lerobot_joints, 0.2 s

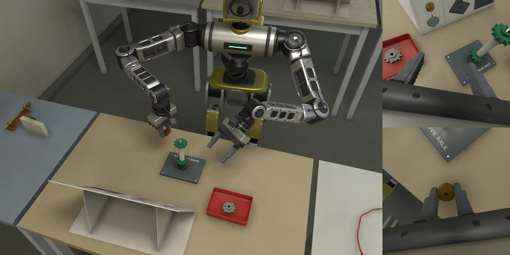R joints 85 52 -86 102 -93 91 -9, 447 -236 103, 0 0 -100, 86 -51 0, 27. L joints 56 26 -54 102 -132 65 17, 544 -3 149, 55 -54 -64, -70 -71 0, 75. Torso joints 418. Base. Camera 1282 129 1070, -66 -20 -72, -24 97 -5
{"right_j1.pos": 85.3, "right_j2.pos": 52.1, "right_j3.pos": -85.8, "right_j4.pos": 102.5, "right_j5.pos": -92.6, "right_j6.pos": 91.1, "right_j7.pos": -9.4, "right_grip.pos": 25, "left_j1.pos": 55.8, "left_j2.pos": 25.6, "left_j3.pos": -53.9, "left_j4.pos": 102.5, "left_j5.pos": -132.1, "left_j6.pos": 64.5, "left_j7.pos": 16.9, "left_grip.pos": 68, "t1.pos": 418.3, "forward.pos": 0.0, "left.pos": 0.0, "turn_left.pos": 0.0}

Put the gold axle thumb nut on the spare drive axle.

{"right_j1.pos": 87.4, "right_j2.pos": 49.5, "right_j3.pos": -84.5, "right_j4.pos": 100.2, "right_j5.pos": -90.9, "right_j6.pos": 93.7, "right_j7.pos": -26.0, "right_grip.pos": 19, "left_j1.pos": 55.7, "left_j2.pos": 25.7, "left_j3.pos": -53.9, "left_j4.pos": 102.5, "left_j5.pos": -132.1, "left_j6.pos": 64.5, "left_j7.pos": 16.9, "left_grip.pos": 68, "t1.pos": 418.3, "forward.pos": 0.1, "left.pos": 0.0, "turn_left.pos": 0.0}
